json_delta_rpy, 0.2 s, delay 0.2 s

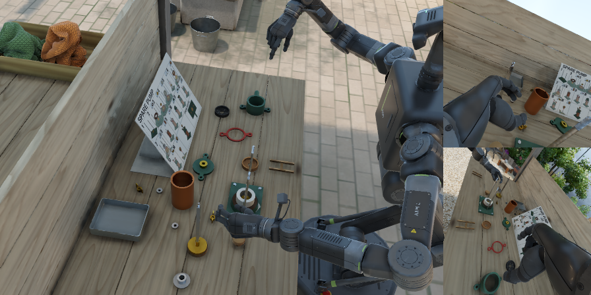R 446 -306 1102, 5 8 -100, 53 84 9, 53, tips 15 0 124, 15 93 125, 6 43 74, -10 40 66, -21 39 60. L 530 330 936, 45 -75 -48, -88 -46 -12, 36, tips 15 -21 124, 23 -72 125, 6 -73 125, -10 -40 66, -22 -39 59. Base. Camera 493 1127 2000, 7 -70 -71, -99 -15 6

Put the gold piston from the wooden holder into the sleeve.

{"right": {"position": {"x": -0.3, "y": 0.0, "z": 0.1}}, "left": {"position": {"x": 0.9, "y": 7.2, "z": -9.2}, "rotation": {"roll": -2.0, "pitch": -0.2, "yaw": 7.8}}}
